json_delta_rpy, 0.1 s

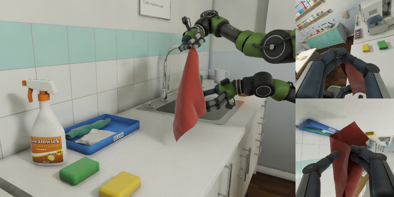R 632 82 155, 59 71 -38, -80 58 -17, 24, tips 0 -21 146, 12 20 146, -12 20 147. L 669 119 366, -32 91 -27, 86 15 -49, 0, tips 0 5 143, 12 -6 144, -12 -6 145. Base. Camera 331 908 381, 53 -81 -24, -84 -55 1

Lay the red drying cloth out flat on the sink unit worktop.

{}
